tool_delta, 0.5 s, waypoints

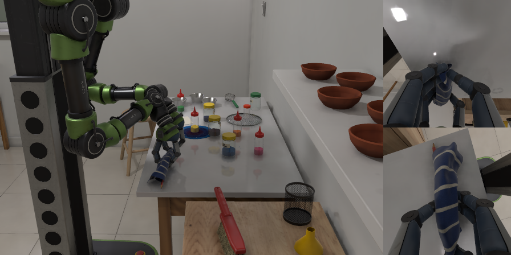R -106 689 1360, -9 94 -33, -97 -1 23, 9, tips 0 -13 145, 12 14 146, -12 13 146. L -85 678 1456, -4 95 -32, 99 -1 -16, 0, tips 0 7 143, 12 -8 146, -12 -8 145. Base. Camera 728, 0 37 93, 100 1 0

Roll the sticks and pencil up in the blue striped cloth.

R497497494502503495499t500500500i500500500m500500500 L504498500499494497500t500498499i500501499m500501499 B500500500
